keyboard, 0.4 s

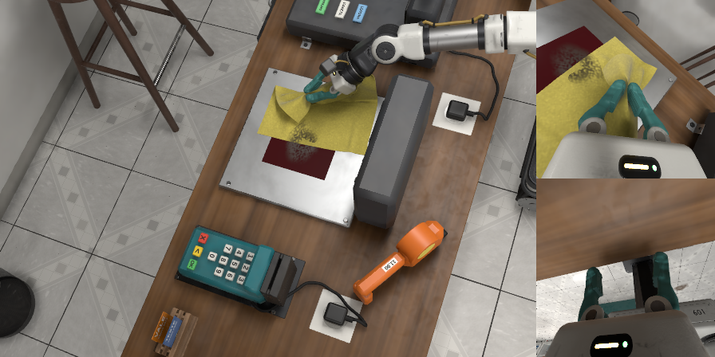R 392 1203 911, 0 100 0, 36 0 93, 72. L -81 1200 662, -81 55 -19, -23 1 97, 2. Camera 1256, -13 92 37, 99 14 0

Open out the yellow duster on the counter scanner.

-
